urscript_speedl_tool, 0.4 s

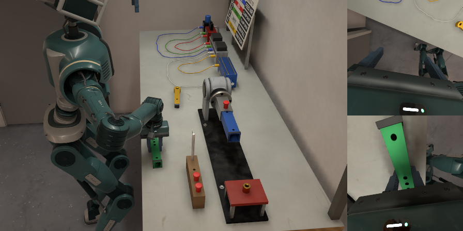R -74 928 1067, 0 100 0, -99 0 -15, 32. L -201 598 1823, 0 100 0, 23 0 -97, 110. Base. Camera 943, 0 58 81, 100 0 0

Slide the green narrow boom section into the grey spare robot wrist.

speedl(in_tool([0.009, -0.003, -0.124, 0.00, 0.00, 0.00]), a=5) # right
rq_move(206) # right
speedl(in_tool([0.000, 0.000, 0.000, 0.00, 0.00, 0.00]), a=5) # left
rq_move(0) # left
set_base([0.000, 0.000, 0.000])
